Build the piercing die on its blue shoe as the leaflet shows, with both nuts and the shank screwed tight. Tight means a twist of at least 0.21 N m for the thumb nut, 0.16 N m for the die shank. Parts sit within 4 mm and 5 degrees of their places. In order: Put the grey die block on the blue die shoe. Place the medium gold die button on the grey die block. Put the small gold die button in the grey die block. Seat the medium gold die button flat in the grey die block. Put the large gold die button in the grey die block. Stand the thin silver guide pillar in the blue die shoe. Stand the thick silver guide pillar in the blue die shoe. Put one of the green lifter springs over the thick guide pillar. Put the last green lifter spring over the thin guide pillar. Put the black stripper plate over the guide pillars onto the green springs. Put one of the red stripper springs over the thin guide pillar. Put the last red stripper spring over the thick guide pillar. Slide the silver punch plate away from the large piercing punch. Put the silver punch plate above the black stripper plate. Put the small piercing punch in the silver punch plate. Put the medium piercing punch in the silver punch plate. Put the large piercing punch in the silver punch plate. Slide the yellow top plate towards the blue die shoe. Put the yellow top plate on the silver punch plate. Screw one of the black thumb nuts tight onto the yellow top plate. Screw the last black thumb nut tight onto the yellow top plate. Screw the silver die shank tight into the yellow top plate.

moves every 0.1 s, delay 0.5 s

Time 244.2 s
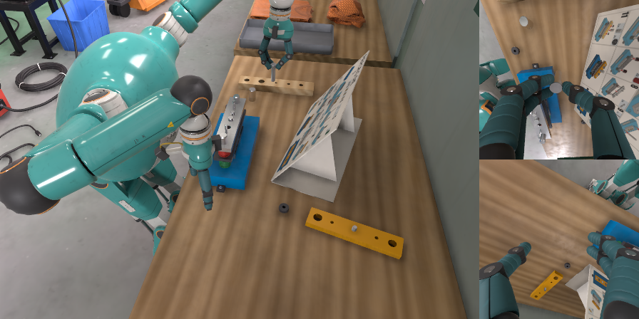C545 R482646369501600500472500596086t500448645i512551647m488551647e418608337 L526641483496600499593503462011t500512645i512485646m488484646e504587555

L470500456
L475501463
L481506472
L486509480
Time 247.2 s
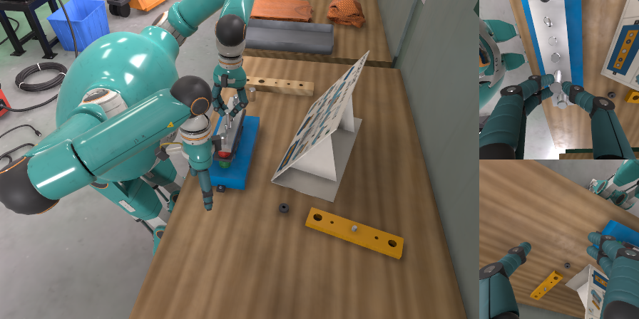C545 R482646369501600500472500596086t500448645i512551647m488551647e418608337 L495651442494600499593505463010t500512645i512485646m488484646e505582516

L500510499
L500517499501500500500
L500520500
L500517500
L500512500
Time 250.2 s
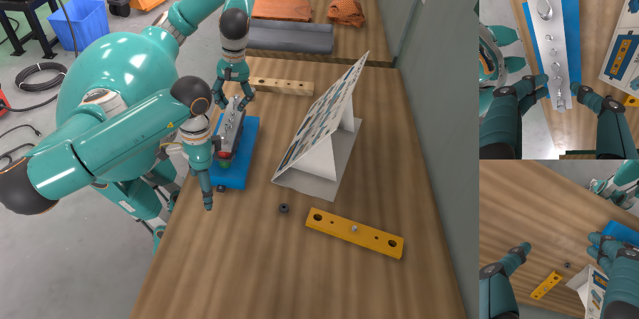C545 R482646369501600500472500596086t500448645i512551647m488551647e418608337 L498646450495600500593505462032t500525645i512476646m488476647e505580525

L525500555
L526500556
L526500556501500499500e484514544
L526500555e482513540
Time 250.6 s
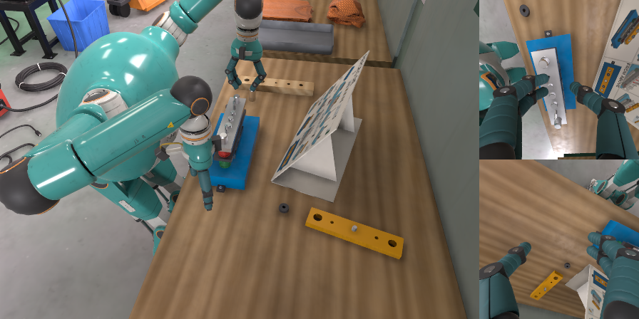C545 R482646369501600500472500596086t500448645i512551647m488551647e418608337 L509644472496600500593504462032t500525645i512476646m488476647e504583547

L525500555500500499500e482515536
L526501555e482516532
L526500555501500499500
L525500555
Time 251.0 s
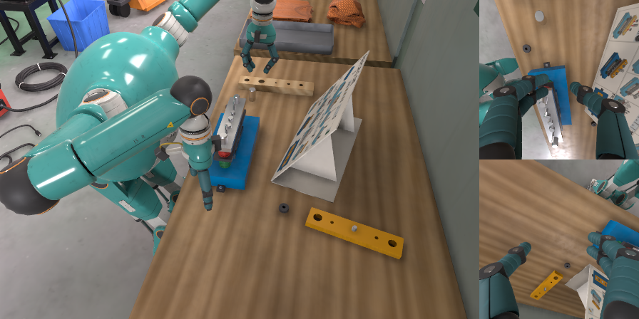C545 R482646369501600500472500596086t500448645i512551647m488551647e418608337 L520644497496600500593503462032t500525645i512476646m488476647e499590568

L525504553
L524511551501500499500
L521519544
L516525536
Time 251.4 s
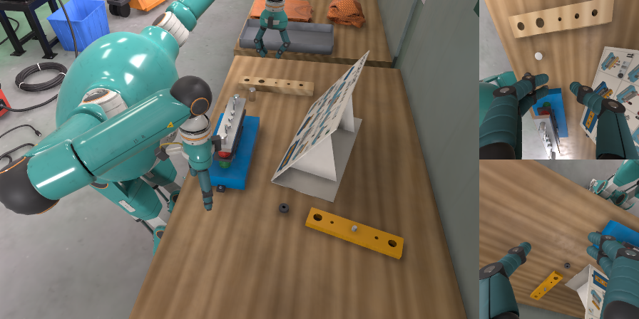C545 R482646369501600500472500596086t500448645i512551647m488551647e418608337 L531645521497600499593502462032t500525645i512476646m488476647e491597582

L512524525500500499500
L507517516
L504509508
hold
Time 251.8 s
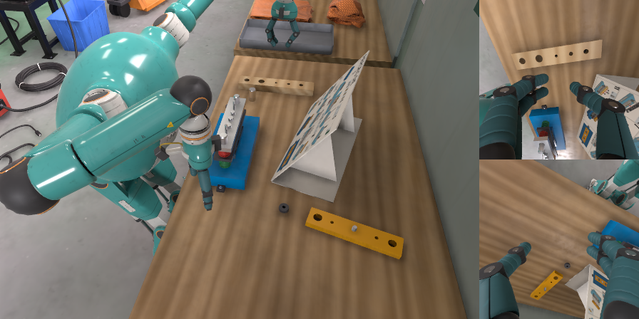C545 R482646369501600500472500596086t500448645i512551647m488551647e418608337 L541649543498600500593502462032t500525645i512476646m488476647e486603590

hold
L500500500
B500498502
B501494505
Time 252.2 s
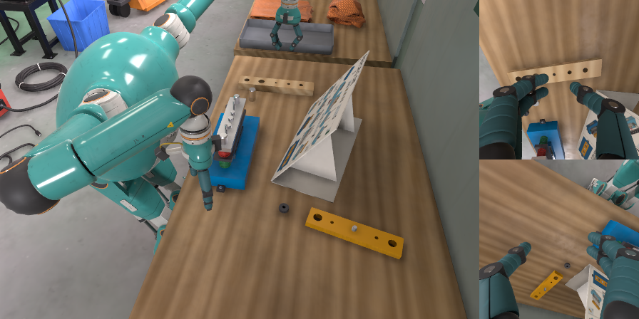C545 R482646369501600500472500596086t500448645i512551647m488551647e418608337 L545657551499600500593501462032t500525645i512476646m488476647e484606592

B502488510
B503481515
B504475520
B505471523
B506468525
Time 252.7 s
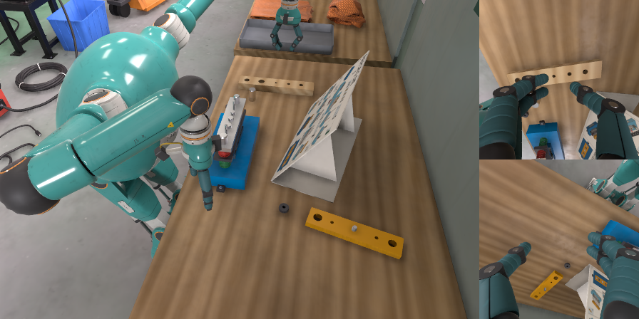C545 R482646369501600500472500596086t500448645i512551647m488551647e419608337 L545657551499600500593501462032t500525645i512476646m488476647e484606592

B506466527
B506466528
B506466528
B506467527
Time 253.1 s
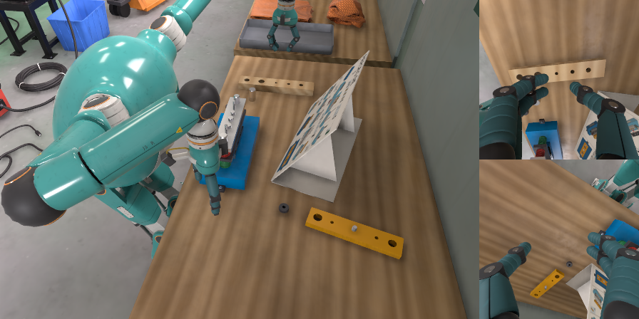C545 R487646365501600500468500595086t500448645i512551647m488551647e424608329 L541657549499600499594501466032t500525645i512476646m488476647e479606588

B506470524
B505474521
B503479517
B502485513
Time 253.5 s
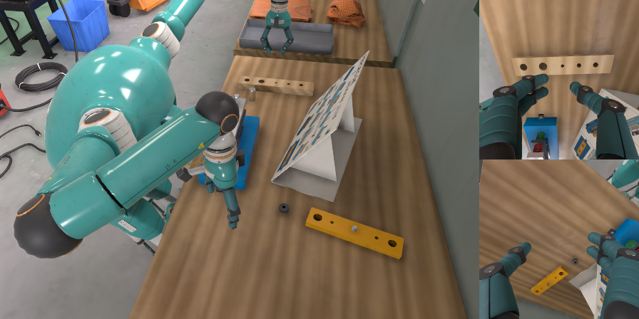C545 R496646355501600500459500591086t500448645i512551647m488551647e439608313 L534657543499600500597501475032t500525645i512476646m488476647e467606575

B502491508
hold
hold
hold
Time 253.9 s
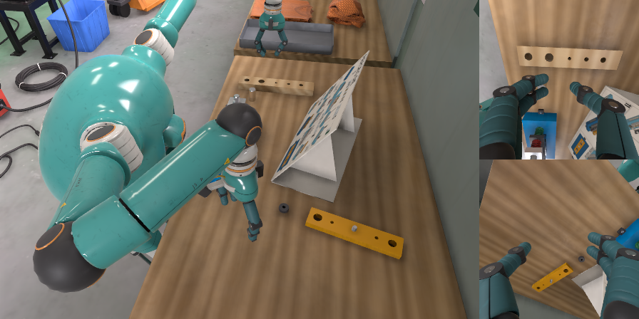C545 R505646349501600500453500588086t500448645i512551647m488551647e449608303 L529657539499600500598501482032t500525645i512476646m488476647e460606567

hold
hold
hold
hold
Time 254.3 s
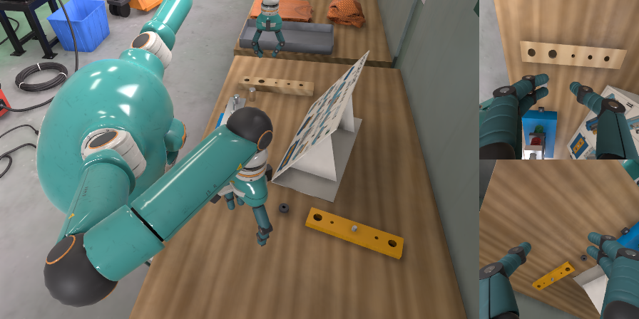C545 R507646347501600500451500587086t500448645i512551647m488551647e452608301 L527657538499600500599501484032t500525645i512476646m488476647e459606565

L500500500
hold
hold
R504500502500501500500t500496500i500504500m500504500
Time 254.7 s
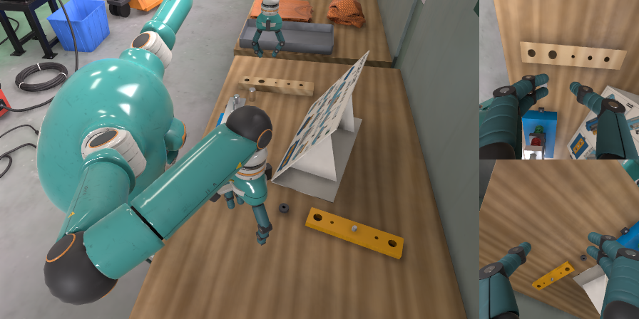C545 R507646347501600500451500587086t500448645i512551647m488551647e452608301 L527657538499600499599501484032t500525645i512476646m488476647e459606565

R509500504500503500500t500488500i500512500m500512500
R518500507500507500500t500486500i500514500m500514500
R527500510501510500500
R537501515501513500500
R544501519500516500500
R550503521500519500500
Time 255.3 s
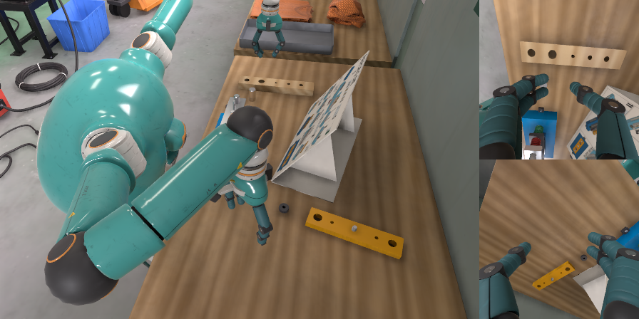C545 R508646348501600500452500588090t500446645i512553647m488553647e454608302 L527657538499600499599501484032t500525645i512476646m488476647e459606565

R553507522501520499500e543495527
R554515522501520499500e540498528
R555522522501520499500e541503531
R555533523501520499500
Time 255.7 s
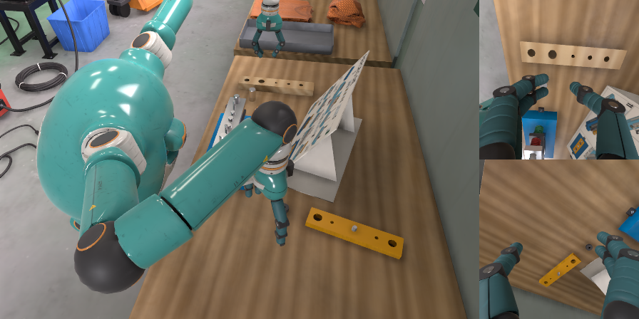C545 R521646353500600501468499595114t500434645i512565647m488565647e468606308 L527657538499600500599501484032t500525645i512476646m488476647e459606565

R554542522501520498500
R551546521501519498500
R547545519500518499500
R539539516500515499500e525520533
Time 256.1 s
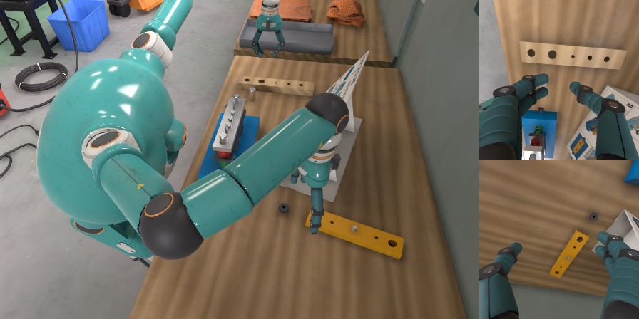C545 R544650363500600502497498600115t500433645i512565647m488565647e487605320 L527657538499600500599501484032t500525645i512476646m488476647e459606565

R531532512500511498500e518517527
R521522508500508498500e511512519
R512514505501505499500e505506511
R505506502e502503504
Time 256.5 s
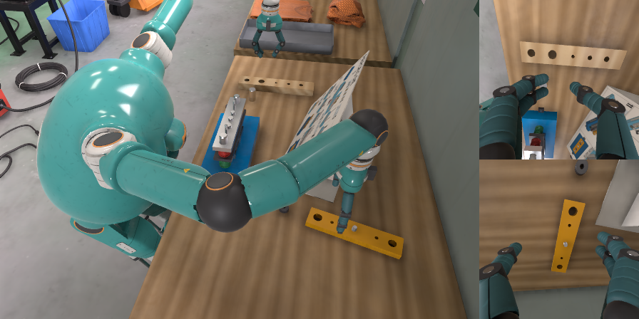C545 R565665371501600504523496597115t500433645i512565647m488565647e500612332 L527657538499600500599501484032t500525645i512476646m488476647e459606565

R502502500500500499500
hold
hold
Rt500502500i500491500m500491500
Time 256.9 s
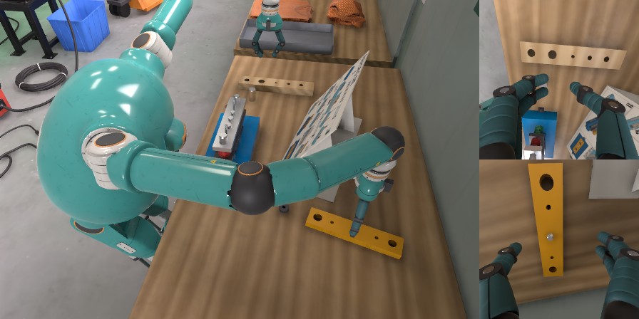C545 R579679377502600504541496591115t500433645i512565647m488565647e510620346 L527657538499600499599501484032t500525645i512476646m488476647e459606565

Ri500479502m500479502
Ri500476502m500476502
Ri500476501m500476501
Ri500478499m500478499
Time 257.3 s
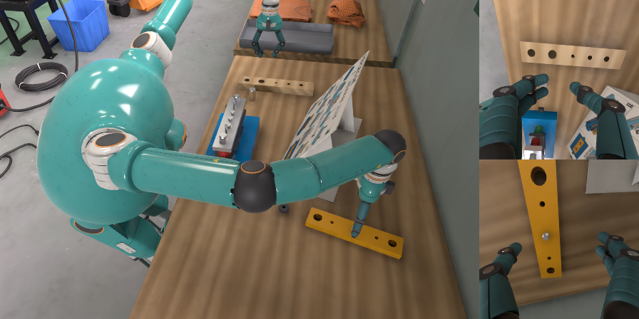C545 R580680378503600504542495591115t500433645i512565647m488565647e510620346 L527657538499600499599501484032t500525645i512476646m488476647e459606565

Ri500480499m500480499
Ri500482498m500482498
Ri500486499m500486499
Rt500499500
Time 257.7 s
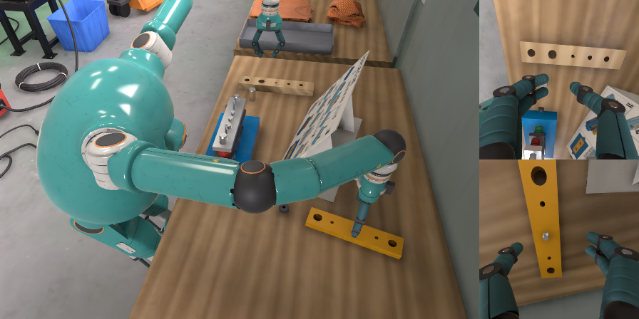C545 R580680377503600504542495591094t500435645i512546648m488546648e510620346 L527657538499600499599501484032t500525645i512476646m488476647e459606565

Rt500498501
Rt500498500
hold
R500501500
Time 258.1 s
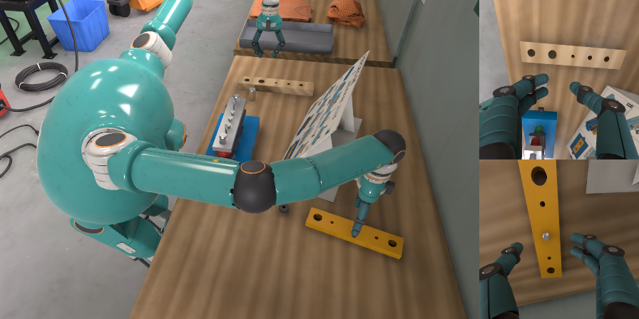C545 R580680377503600504542495591071t500435645i512523647m488523647e510620346 L527657538499600499599501484032t500525645i512476646m488476647e459606565

R500504500
R500508500
R500514500
R500519500501500500500
R500522500
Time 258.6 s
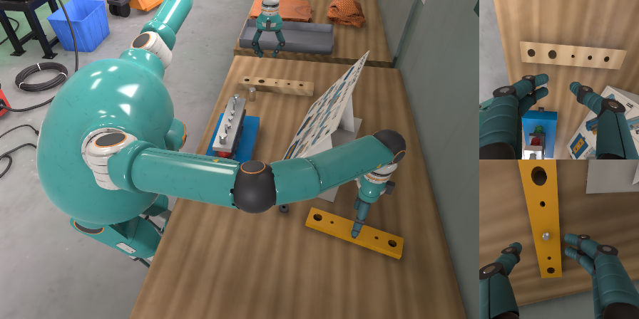C545 R580680377503600504542495591066t500433645i512516647m488516647e510620346 L527657538499600499599501484032t500525645i512476646m488476647e459606565

R500521500
R500516500
R500510500
R500505500
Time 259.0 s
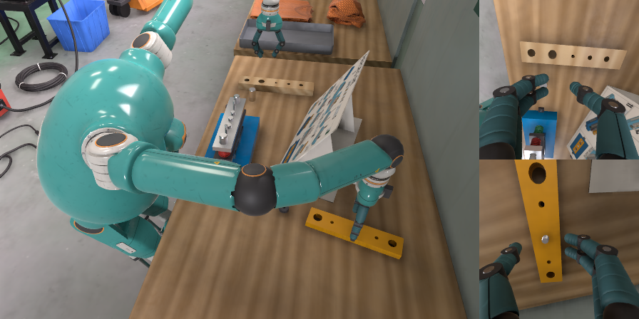C545 R580685377503600504542495591066t500433645i512516647m488516647e510622346 L527657538499600499599501484032t500525645i512476646m488476647e459606565

R500502500
Rt500498500
Rt500493499
Rt500503501i500496500m500496500
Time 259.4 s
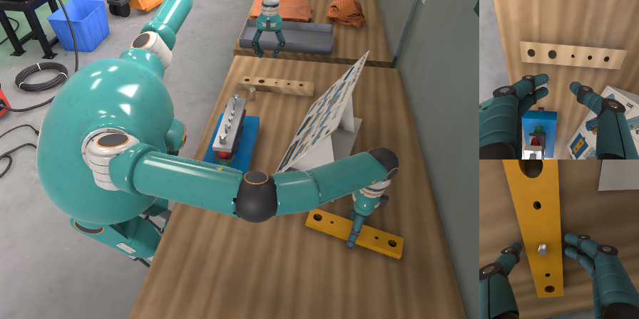C545 R580693377503600505542494591066t500433645i512516647m488516647e510626345 L527657538499600499599501484032t500525645i512476646m488476647e459606565

R501502500t500516500i500495500m500495500
R501503501t500517501i500495500m500495500
Rt500515500i500495500m500495500
Rt500513500i500495500m500495500
Rt500507500i500494500m500494500
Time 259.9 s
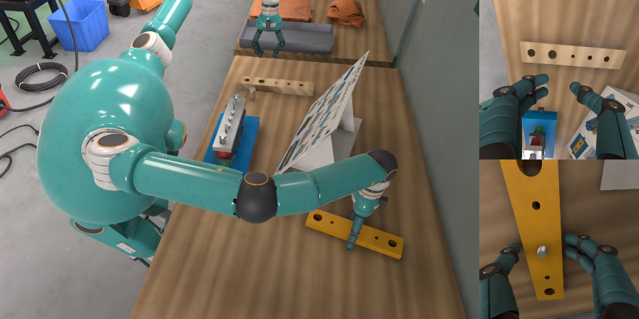C545 R580694377503600505542494591070t500429645i512516647m488516647e510627345 L527657538499600499599501484032t500525645i512476646m488476647e459606565

Rt500508500i500499499m500499499
Rt500521500i500490495m500490495
R500503500500500501500t500536497i500482490m500482490
Rt500546493i500475486m500474486
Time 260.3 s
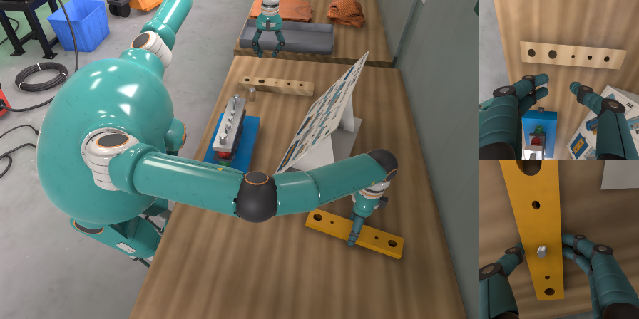C545 R580694377503600504542495591051t500443645i512511647m488511647e511627346 L527657538499600499599501484032t500525645i512476646m488476647e459606565

Rt500544493i500475486
Rt500544493i500474486m500474486
hold
hold
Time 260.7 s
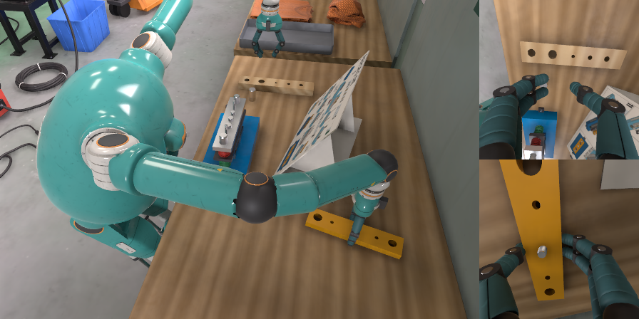C545 R580694377503600505542494591049t500444645i512510647m488510647e510627345 L527657538499600499599501484032t500525645i512476646m488476647e459606565

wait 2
R500500502
R500499501
R499498499500499500500
R497497496500497500500
R492497490500494500500
R488498483500491500500i500472485m500472485
R483498475500487500500e488493476
R480498470500484501500t500540493i500470483m500470483
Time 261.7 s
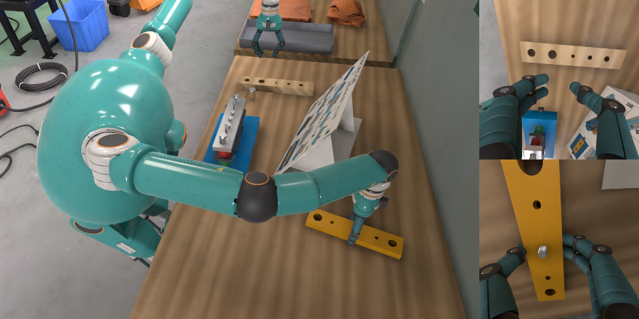C545 R580694377502600505542495591047t500446644i512510646m488510646e511627345 L527657538499600499599501484032t500525645i512476646m488476647e459606565

R475498466499481501500
R471498465499478500500
R467498465499475501500
R464498466499472501500
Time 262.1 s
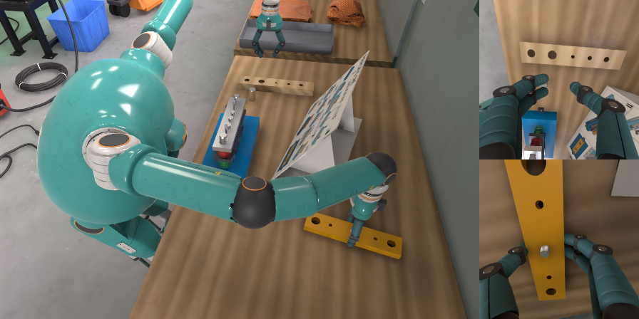C545 R577694373502600506532494595047t500448645i512512648m488512648e507626338 L527657538499600499599501484032t500525645i512476646m488476647e459606565

R463498469500471501500
R462498473500470501500e470490474
R462499479499470501500
R462499484499470501500
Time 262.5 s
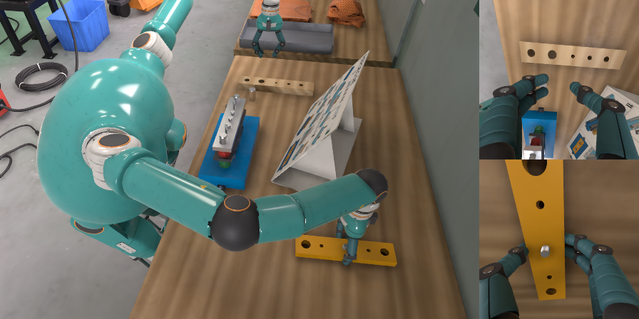C545 R568694362501600506507494600047t500448645i512512648m488512648e500624328 L528657538499600499599501484032t500525645i512476646m488476647e459606565

R462498489499470501500
R462498494500470501500
R463498500500469501500
R464498505500469501500
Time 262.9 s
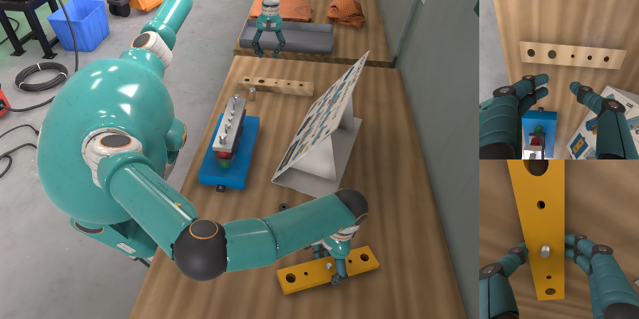C545 R553694349499600506466494594047t500448645i512512648m488512648e487622315 L528657538499600499599501484032t500525645i512476646m488476647e459606565

R464498511500470501500
R464498516500470501500
R465498522500470501500
R466498527500470501500
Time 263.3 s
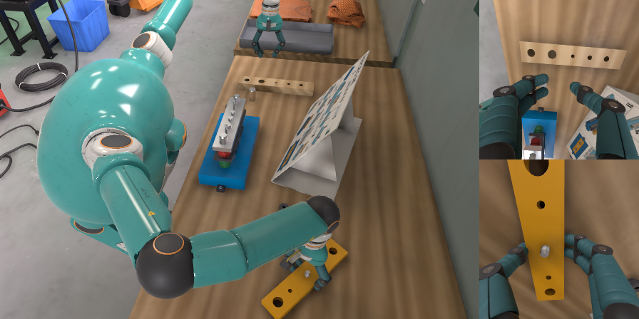C545 R537694345497600504429495570047t500448645i512512647m488511647e475619307 L528657538499600499599501484032t500525645i512476646m488476647e459606565

R469498530500473501500
R473499531500475501500
R477499530501478501500e510497505
R480499528501481500500
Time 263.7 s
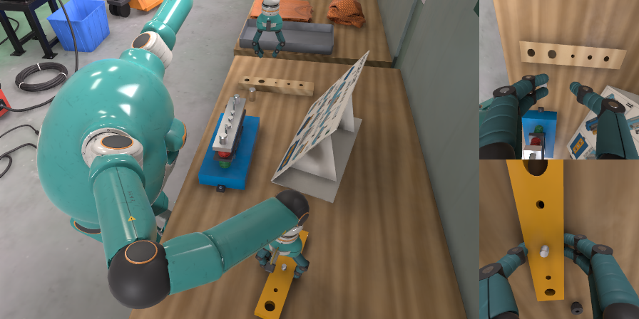C545 R523694348495600502406495533047t500447645i512512647m488511647e468618304 L528657538499600499599501484032t500525645i512476646m488476647e459606565

R484499524501485501500
R488500520501488501500
R491501515501491501500
R493502511500494501500
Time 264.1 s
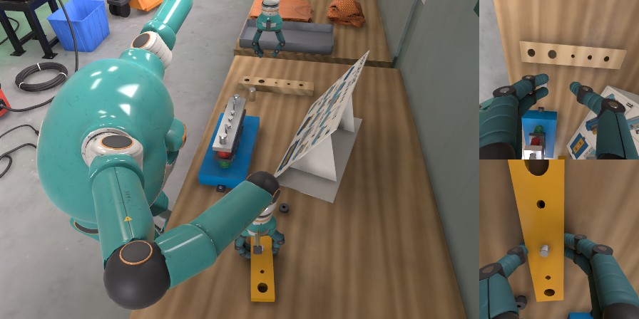C545 R509694361495600498401495491047t500447645i512512647m488511647e469617304 L527657538499600499599501484032t500525645i512476646m488476647e459606565

hold
hold
hold
R499501502t500532497i500476488m500477489 L500495495t500504500i500495500m500496500
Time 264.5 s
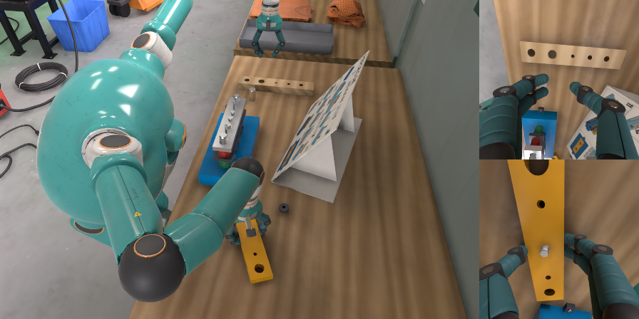C545 R503694369495600498404495472047t500447645i512512647m488511647e473617306 L527657538499600500599501484032t500525645i512476646m488476647e459606565

R499500502t500511500i500491497m500492497 L501490489500499500500t500513500i500487500m500488500
Rt500499500i500501500m500501500 L502484479500498500500t500521500i500479500m500480500
R499500502t500498500i500502500m500502500 L502482468500497500500t500525500i500475500m500475500
Rt500497500i500503500m500503500 L502487456500496500500i500481500
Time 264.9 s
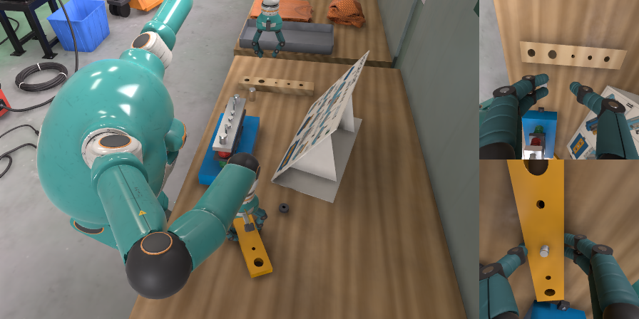C545 R502694371496600498405495469047t500447645i512512647m488511647e474618307 L527657538499600499599501484032t500525645i512476646m488476647e459606565

Rt500497500i500504500m500504500 L502494447500496500500e523486483
Rt500490500i500519499m500519499 L501498441500495500500e526485479
R500499499t500485501i500531500m500531500 L500499437499495500500e527485476
R500495499t500483501i500538500m500538500 L498501437499495500500t500501500
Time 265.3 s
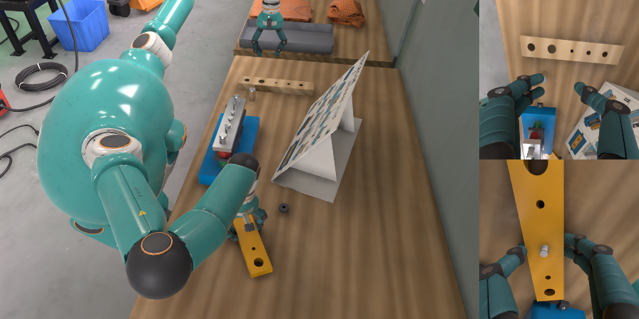C545 R502694371495600497405495469050t500446644i512512648m488512647e474618307 L528653533499600499599501485052t500535646i512466647m488466647e461605564

R501489500t500489501i500538499m500538499 L497500438500495500500
R502481498501500499500i500525498 L495500438500495500500
R504474494t500499500 L494500438499495500500e525487465
R509476486501501499500 L493500438499495500500e523486461
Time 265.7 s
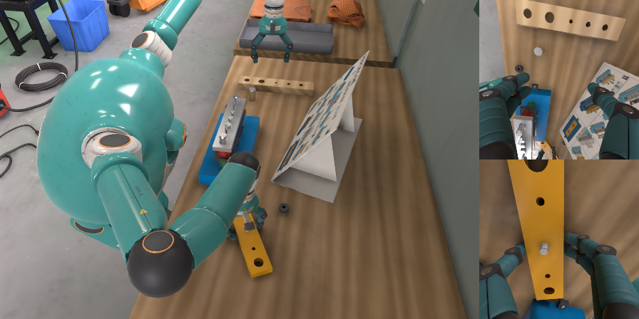C545 R501694372495600498405494468067t500438645i512523648m488522647e475617307 L528649508499600500600501493088t500553646i512448647m488448647e474598554

R514483479501501498500 L492500439499494500500e521487458
R516491475501501498500i500501500 L490500439499494500500
R516497474501501498500t500502500 L488499439499495500500
R513500480501501498500t500504500 L487500440499495500500
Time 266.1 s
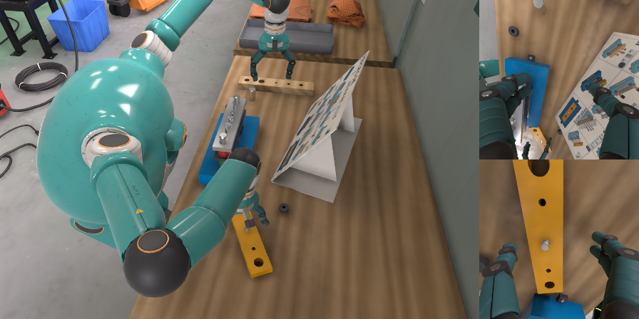C545 R502690371495600498405495468119t500424646i512561648m488560647e473616307 L527649484499600501600501500089t500554646i512448647m488448647e483594543

R508500487t500506500 L486502440500495500500
R504500494500501499500t500507500 L484507440500495499500e507493447
L482515440499495499500e505497447
L481526441499495500500e505504446
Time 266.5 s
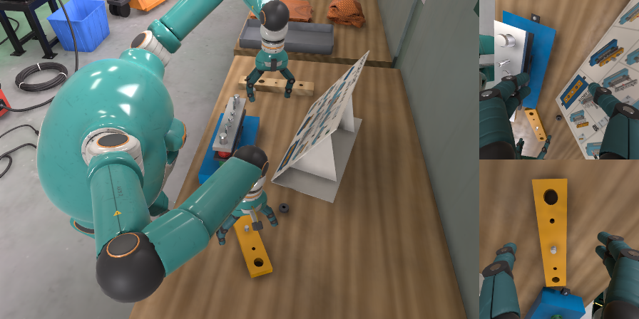C545 R508682362498600500405498469124t500424645i512565646m488565646e463613303 L523649454499600500600501509089t500554646i512447647m488448647e495587520

L481536442499495500500
L481544444499495500500
L480547448499495500500
L482543456499496500500
